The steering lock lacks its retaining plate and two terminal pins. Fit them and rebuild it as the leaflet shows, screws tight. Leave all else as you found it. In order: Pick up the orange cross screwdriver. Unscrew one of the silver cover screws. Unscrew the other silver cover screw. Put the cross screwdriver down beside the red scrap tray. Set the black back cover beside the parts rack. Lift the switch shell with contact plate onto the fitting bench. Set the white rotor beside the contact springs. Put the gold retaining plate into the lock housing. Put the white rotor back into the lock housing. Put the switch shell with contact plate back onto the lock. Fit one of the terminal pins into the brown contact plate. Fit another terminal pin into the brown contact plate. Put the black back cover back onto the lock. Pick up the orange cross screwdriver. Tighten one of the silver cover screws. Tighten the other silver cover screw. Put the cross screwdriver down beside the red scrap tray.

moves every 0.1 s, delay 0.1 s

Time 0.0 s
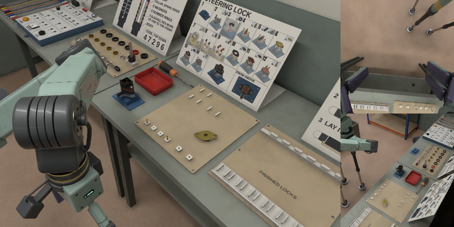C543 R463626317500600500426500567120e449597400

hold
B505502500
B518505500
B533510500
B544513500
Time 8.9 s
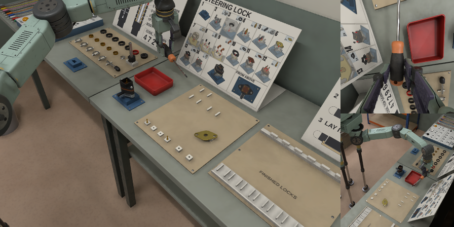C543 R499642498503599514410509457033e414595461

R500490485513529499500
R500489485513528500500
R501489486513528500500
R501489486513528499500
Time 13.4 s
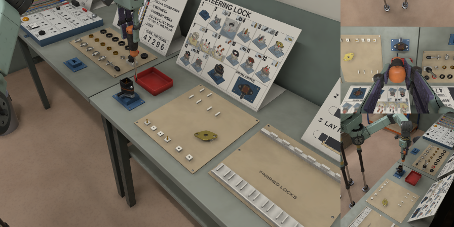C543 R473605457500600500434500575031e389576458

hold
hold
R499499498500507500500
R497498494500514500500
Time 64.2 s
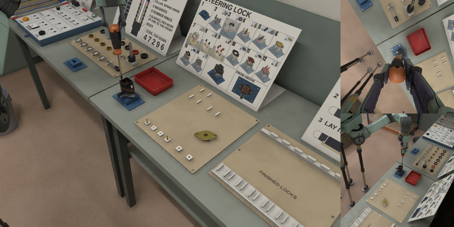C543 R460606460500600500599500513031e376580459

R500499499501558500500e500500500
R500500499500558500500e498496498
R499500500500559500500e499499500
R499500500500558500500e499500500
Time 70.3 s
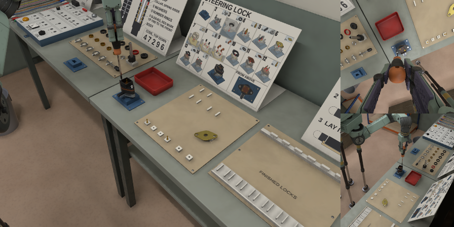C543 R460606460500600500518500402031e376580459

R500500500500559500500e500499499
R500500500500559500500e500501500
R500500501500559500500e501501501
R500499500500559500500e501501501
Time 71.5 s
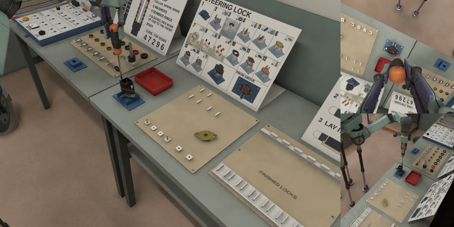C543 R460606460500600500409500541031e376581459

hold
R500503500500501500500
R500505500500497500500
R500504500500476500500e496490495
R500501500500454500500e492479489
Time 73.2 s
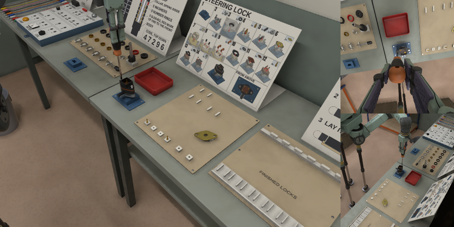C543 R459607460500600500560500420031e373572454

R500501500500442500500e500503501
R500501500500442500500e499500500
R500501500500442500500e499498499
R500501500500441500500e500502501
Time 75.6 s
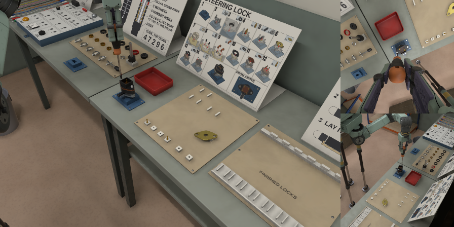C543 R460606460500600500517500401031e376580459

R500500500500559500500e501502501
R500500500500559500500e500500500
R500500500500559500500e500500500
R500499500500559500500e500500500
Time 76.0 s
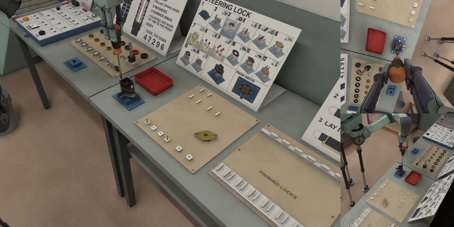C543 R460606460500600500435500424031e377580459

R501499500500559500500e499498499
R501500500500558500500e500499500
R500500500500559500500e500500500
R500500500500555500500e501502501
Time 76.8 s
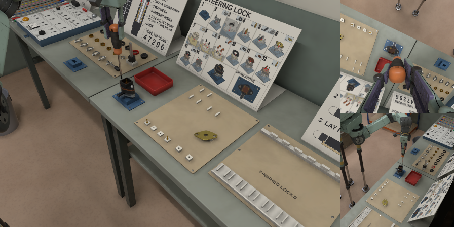C543 R460606460500600500409500542031e376580459

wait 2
R500502500
R500505500500496500500
R500504500500476500500
R500501500500454500500
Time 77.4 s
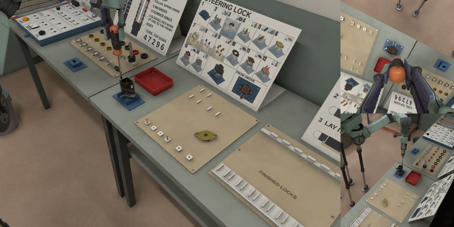C543 R460607460500600500407500536031e376581459

R500501501500443500500
R500501500500442500500
R499501500500442500500e496488492
R499501500500442500500e499501500
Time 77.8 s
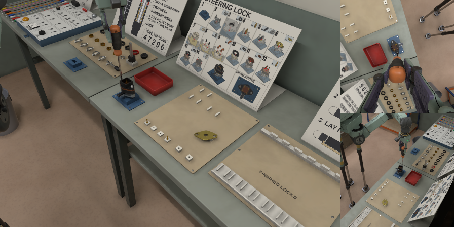C543 R460607460500600500411500455031e373573455

R500501500500441500500e500504502
R500501500500440500500e500500500
R500501500500441500500e500502501
R500501500500441500500e499500500
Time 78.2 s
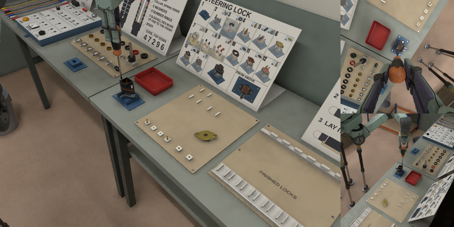C543 R459607460500600501478501403031e373572454

R500501500499442500500e499498499
R500501500500442500500e499502501
R500501500500442500500e500504502
R500501500500441500500e499501500
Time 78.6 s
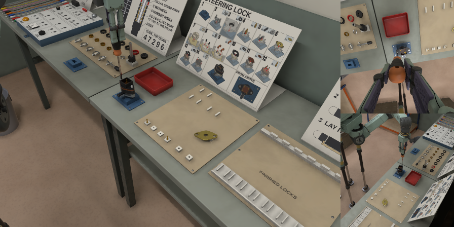C543 R459607460500600500560500420031e373572454

R500501500500441500500e500502501
R500501499500441500500e499500500
R500501500500442500500e499498499
R500501500500440500500e500501501
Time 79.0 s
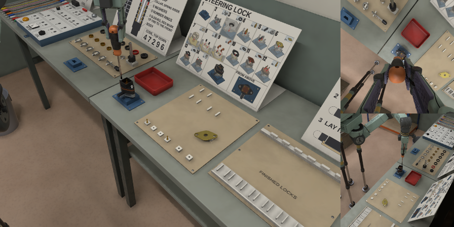C543 R459607460500600500600500496031e373572455

R501501500500442500500e500503502
R501501500500441500500e500499499
R500501500500442500500
R500501500500445500500e498493495
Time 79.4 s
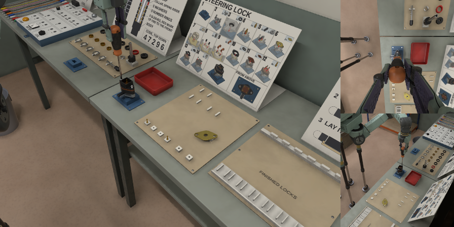C543 R460607460500600500567500574031e373572454

R500498500500466500500e501502501
R501496500500491500500
R500495500500522500500
R500497500500546500500
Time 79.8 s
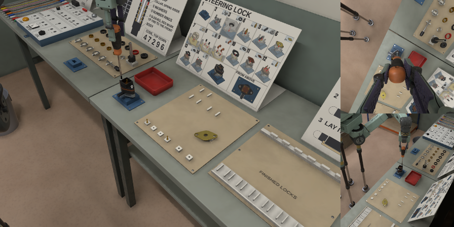C543 R460606460500600500537500593031e373571453

R500500500500557500500
R500500500500560500500
R499500500500560500500e506516509
R500500500500559500500e502505503
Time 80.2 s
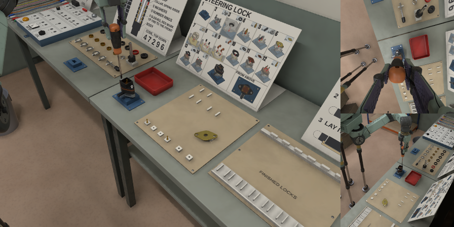C543 R459606460500600500594500535031e376579458

R500500500501559500500e500500500
R500500500501558500500e501502501
R500500500500557500500e500500500
R500500501500557500500e500498499
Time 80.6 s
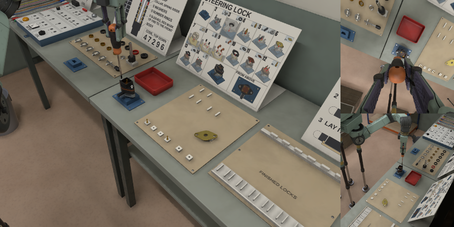C543 R459606460500600500586500450031e376580459

R500500501500559500500e499500500
R500499500500560500500e500499500
R500500500500559500500e501501501
R500500500500559500500e500499499
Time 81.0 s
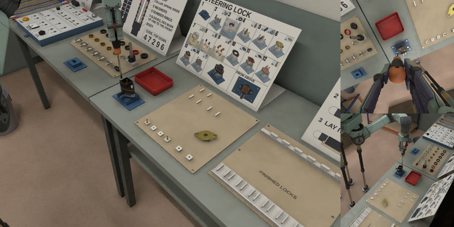C543 R459606460500600500517500401031e376580459

R500500500500558500500e501502501
R500499500500558500500e501500500
R500500500500559500500e499496498
R500500500500559500500e501500500
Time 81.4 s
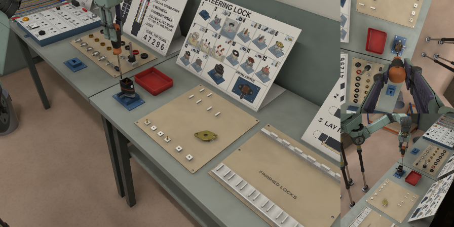C543 R460606460500600500436500424031e376581459

R500500500500558500500e501499500
R501500500500558500500e501499500
R500500500500559500500e502501501
R500499500500555500500e501502501
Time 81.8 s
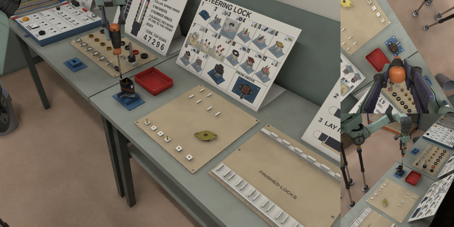C543 R460606460500600500400500501031e376580459

R500500500500534500500
hold
hold
hold
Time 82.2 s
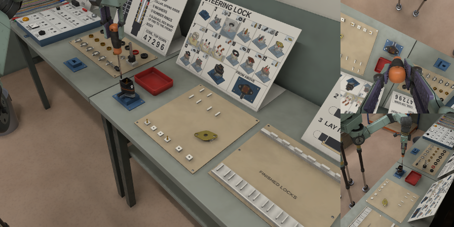C543 R460606460500600500409500541031e377581460

R500502499
R500505499500497500500
R500504500500476500500e495490495
R500502501500454500500e492480489
R500501501500444500500
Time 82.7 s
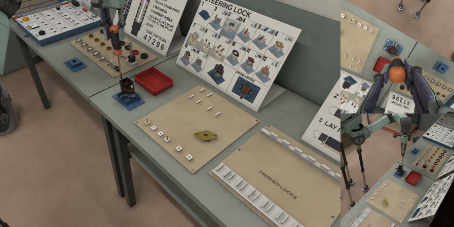C543 R460607460500600500404500527031e376580459

R500501501500441500500
R500501500500441500500e497490494
R500501500500441500500e500502501
R500501500500441500500e501504503
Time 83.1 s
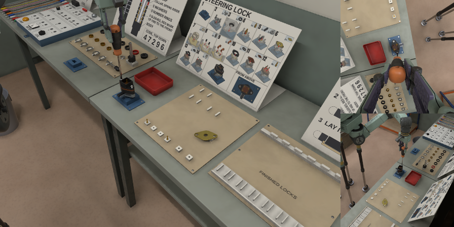C543 R460607460500600500416500445031e373572454

R500501500500441500500e499500500
R500501500500442500500e499500500
R499501500500441500500e499499499
R500501500500441500500e499500500
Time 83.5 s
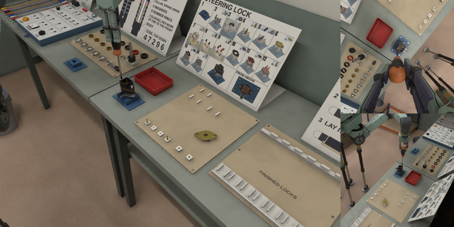C543 R460607460500600500488500401031e373572455

R500501500500442500500e500503502
R500501499500441500500e500503502
R500501499500441500500e499500499
R500501500499442500500e499500500
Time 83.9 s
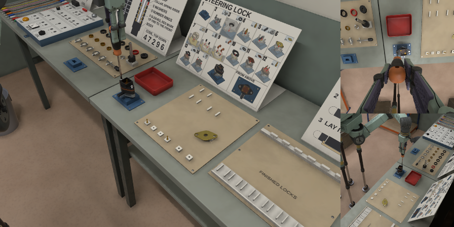C543 R459607460500600501569500428031e373573455

R500501500499441500500e499500500
R500501500500441500500e500500500
R501501499500442500500e499503501
R501501499500441500500e501503502
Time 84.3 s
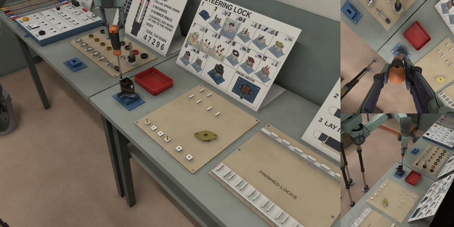C543 R459607460500600500600500506031e373572454

R501501500500441500500e500500500
R501501500500441499500
R500501500500445499500e496488492
R500498500500465500500e499497498
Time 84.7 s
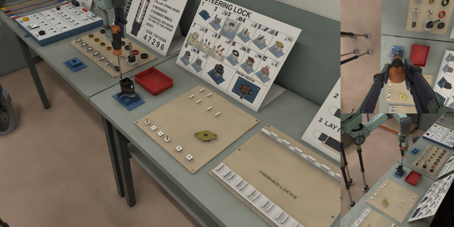C543 R460607460500600500560500580031e373570453

R500496500500491500500e503506504
R500496500500523500500e505514509
R500497500500546500500
R500499501500557500500e506517511
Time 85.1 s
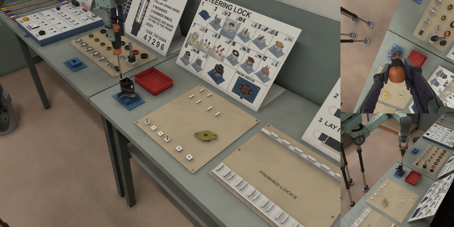C543 R460606460500600500546500589031e373572454

R500500501500558500500
R500500500500559500500
R500500500500559500500e504508504
R500500500500558501500e500500500
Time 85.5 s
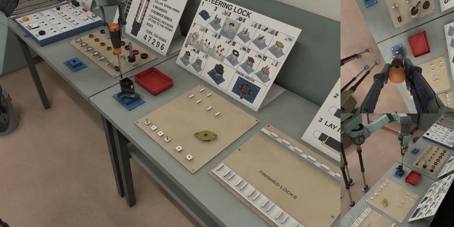C543 R459606460500600500597500523031e376580459

R499500500501559500500e500499500
R500500500500558500500e498498499
R500500500500558500500e499499499
R500500500500558500500e500501500
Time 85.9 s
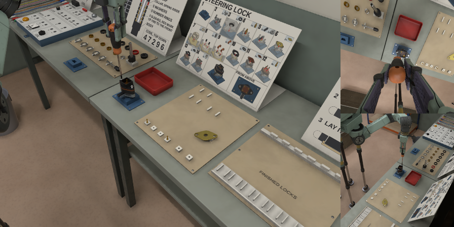C543 R459606460500600500580500440031e376580459

R500500501500560500500e500500500
R500500501500559500500e501502501
R500499500500559500500e500500500
R501500500500558500500e499498499
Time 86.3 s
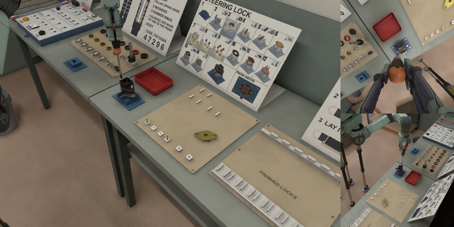C543 R459606460500600500506500400031e377580459

R501500500500559500500e500499500
R500500500500558500500e500500500
R500500500500558500500e501502501
R500500500500560500500e500499499
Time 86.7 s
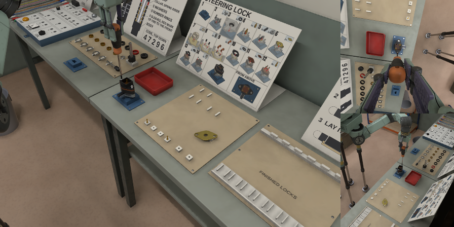C543 R460606460500600500428500431031e376580459

R501500500500560500500e501500500
R500499499500559500500e501500500
R500499499500555500500e499495498
R500500500500535500500e497492496
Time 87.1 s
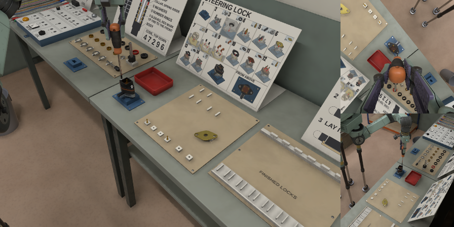C543 R460606460500600500401500511031e377581459

R500500500500512500500
R500500500500502500500
hold
hold
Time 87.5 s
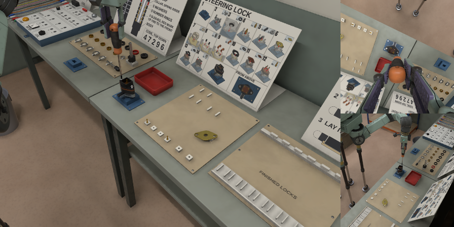C543 R460606460500600500409500541031e376579458

R499499500
hold
R500503500
R500505500500497500500
R500504501500477500500
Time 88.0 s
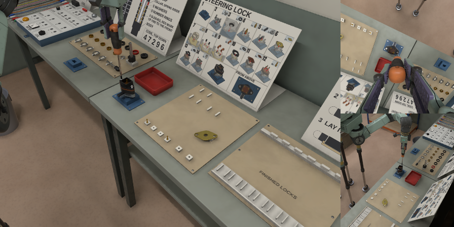C543 R460607460500600500409500541031e376579458

R500502501500455500500
R500501500500446500500
R500501500500445500500e496487492
R500501500500443500500e499496497
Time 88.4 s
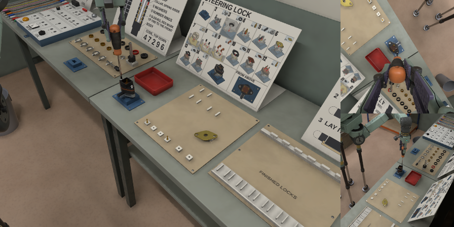C543 R460607460500600500402500478031e374574455

R500501500500444500500e500499499
R500501500500443500500e500501501
R499501500500443500500e499501501
R499501500500443500500e499500500
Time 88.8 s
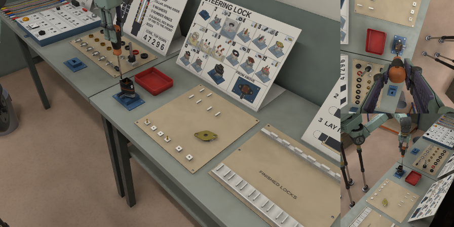C543 R460607460500600500451500413031e373572454

R500502500500444500500e499501500
R500502500500443500500e500500500
R500502500499444500500e500501501
R500502500499443500500e500504502
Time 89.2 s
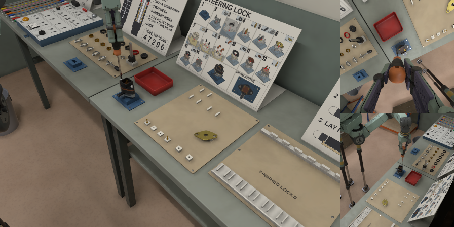C543 R459607460500600500533500405031e373572454

R500502499500443500500e499500500
R500502499500444500500e500501500
R500502499500443500500e500503502
R501502500499444500500e500500500
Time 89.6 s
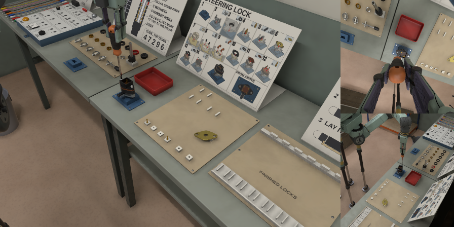C543 R459607460500600501592500462031e373572454

R501502500499444500500e500500500
R500502500500444500500e500503501
R501502500500444500500e500500500
R501502500500443500500e500501501
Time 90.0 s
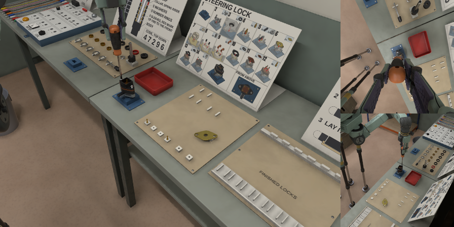C543 R459607460500600500591500542031e373572454

R501502500500447500500e499498499
R500502500500467500500
hold
hold
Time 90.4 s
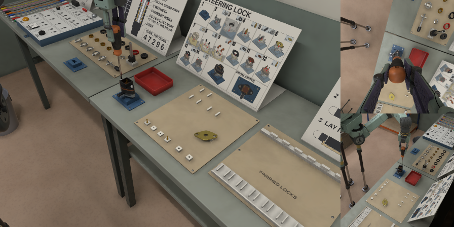C543 R460607460500600500549500587031e373571454

hold
R501496500
R501489500500501500500
R503483501499505499500
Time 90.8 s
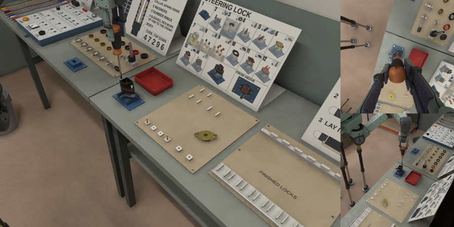C543 R460606460500600500549500587031e373570453

R506483503498512499500
R514493507497525499500
R520503510496537498500
R525509511494546498500e533528518
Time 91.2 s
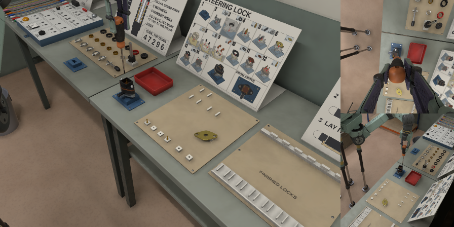C543 R464601462501600496571502571031e378571454

R527510512494550497500
R528511513494552497500e538517507
R528510513495553496500e537508501
R528509512496551491500e528506500
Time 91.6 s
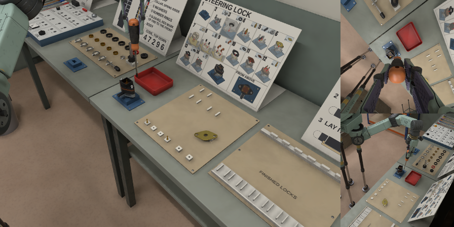C543 R475605467498599486600503504031e394581460

R528510513497550486500e521507501
R528510514497550485500e521512501
R529510514497551484500e524509499
R529509513497551484500e526508496
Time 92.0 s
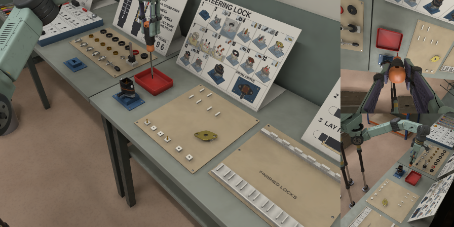C543 R488609472503598479574484435031e405585460

R528508513499549484500
R529509514503550482500
R529510514507548481500
R529509514509549480500
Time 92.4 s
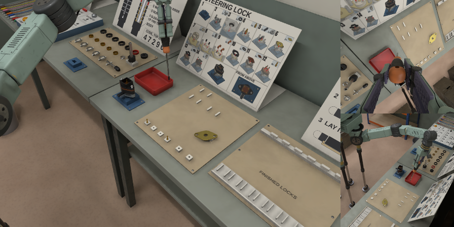C543 R500614478509596474506474404031e418589458

R528509514509548480500
R526509513509544481500
R523510512508539483500
R515517508505526489500
